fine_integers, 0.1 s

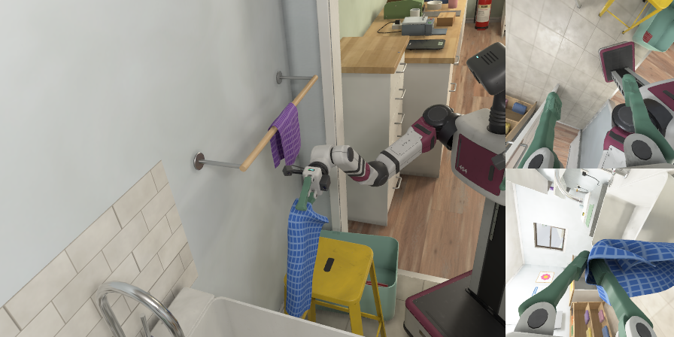R 698 -5 1080, 69 70 -18, -13 -12 -98, 2. L 270 289 1138, 0 0 -100, 0 -100 0, 100. Camera 1024 827 1799, -21 -82 -54, -93 34 -15
69756,-546,108034,-16493,6885,-5637,183,26958,28861,113823,31386,-4,29,10000

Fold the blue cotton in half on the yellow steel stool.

69815,-561,107988,-16494,6897,-5641,0,26996,28845,113817,31391,-2,24,10000
